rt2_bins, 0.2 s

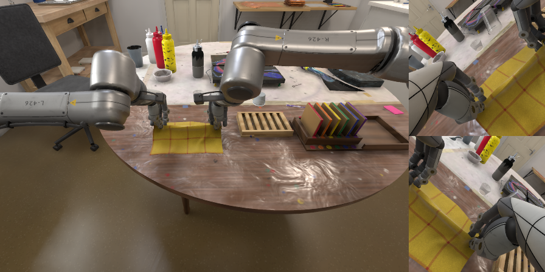R 584 9 52, 0 0 -100, 97 26 0, 0, tips 18 47 132, 28 58 135, 6 58 134, -11 55 132. L 573 184 51, 0 0 -100, -99 11 0, 0, tips 19 -49 132, 28 -59 135, 6 -58 134, -11 -55 131. Base. Head 5 42. Camera 138 8 410, 74 6 -67, 9 -100 0

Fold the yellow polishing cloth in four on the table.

0 128 128 137 128 128 128 255 128 128 128 128 128 128 128 128 128 128 128 128 127 128 138 128 128 128 255 128 128 128 128 128 128 128 128 128 128 128 128 128 128 128 128 128
